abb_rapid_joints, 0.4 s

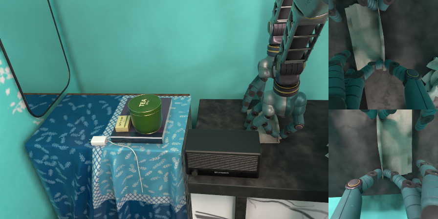R joints 58 37 -20 99 15 38 -80, 236 -755 970, 0 19 -98, 100 -6 -1, 0, tips 0 -17 233, 37 124 233, 0 10 236, -37 124 233. L joints -64 78 8 87 -23 24 83, 236 -561 972, -3 -20 -98, -99 10 1, 0, tips 0 18 233, 37 -123 233, 0 -11 236, -37 -123 233. Torso joints 306. Camera 444 443 1770, 20 -81 -56, -98 -17 -10
T_ROB_R: MoveAbsJ [57.5,36.8,-19.8,98.9,15.0,37.9,-80.2], vmax, fine, tool0;
T_ROB_R: g_MoveTo 0.0;
T_ROB_R: Set_thumb [0.0,-17.1,233.3];
T_ROB_R: Set_index [36.8,123.9,232.7];
T_ROB_R: Set_middle [0.0,10.5,236.2];
T_ROB_R: Set_ring [-36.8,123.9,232.6];
T_ROB_L: MoveAbsJ [-64.1,78.2,7.9,87.3,-23.2,24.4,82.9], vmax, fine, tool0;
T_ROB_L: g_MoveTo 0.0;
T_ROB_L: Set_thumb [0.0,17.6,233.0];
T_ROB_L: Set_index [36.8,-123.2,232.5];
T_ROB_L: Set_middle [0.0,-10.5,235.9];
T_ROB_L: Set_ring [-36.8,-122.5,232.6];
Set_torso [305.7];

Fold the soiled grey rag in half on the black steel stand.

T_ROB_R: MoveAbsJ [53.7,35.1,-20.9,97.8,13.7,40.8,-76.2], vmax, fine, tool0;
T_ROB_R: Set_thumb [0.0,-6.1,228.3];
T_ROB_R: Set_index [36.9,123.8,232.8];
T_ROB_R: Set_middle [0.0,-4.5,229.2];
T_ROB_R: Set_ring [-36.9,123.2,232.5];
T_ROB_L: MoveAbsJ [-61.1,76.2,8.9,86.1,-23.1,27.8,79.8], vmax, fine, tool0;
T_ROB_L: Set_thumb [0.0,7.4,229.0];
T_ROB_L: Set_index [36.9,-123.0,232.4];
T_ROB_L: Set_middle [0.0,4.7,229.7];
T_ROB_L: Set_ring [-36.9,-123.3,232.8];
